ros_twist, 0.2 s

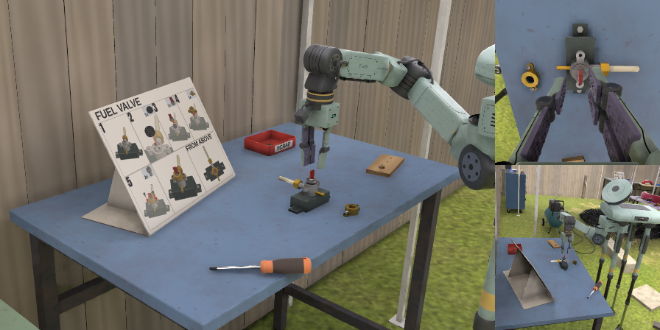R 553 246 123, 0 0 -100, 99 13 0, 28. Base. Camera -384 1311 631, 70 -63 -35, -66 -75 3

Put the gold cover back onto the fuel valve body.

twist: {linear: {x: -0.036, y: -0.013, z: 0.035}, angular: {x: 0.00, y: 0.00, z: 0.00}}
gripper: {position: 0.032}
cmd_vel: {linear: {x: 0.000, y: 0.000}, angular: {z: 0.00}}
